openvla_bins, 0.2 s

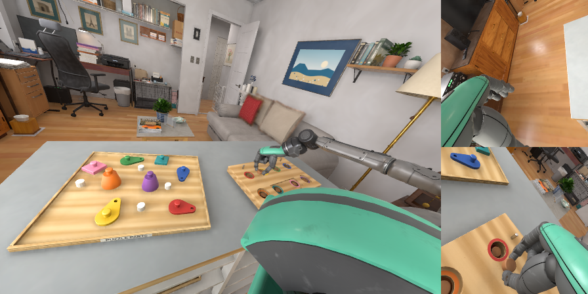R 169 97 624, -22 85 48, -77 -45 45, 8, tips 16 30 124, 16 61 126, 7 45 63, -10 43 56, -22 42 51. L -389 -6 -99, -21 86 47, 79 43 -43, 96, tips 15 12 123, 21 -106 124, 4 -106 125, -13 -107 122, -28 -104 102. Base. Head -55 20. Camera 415, 21 -86 -47

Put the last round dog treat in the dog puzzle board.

158 124 150 120 156 143 0 128 128 128 128 128 128 128 128 128 128 128 128 128 128 128 128 128 128 128 128 128 255 128 128 128 128 128 128 128 128 128 128 128 128 128 128 128 128 128 128 128 128
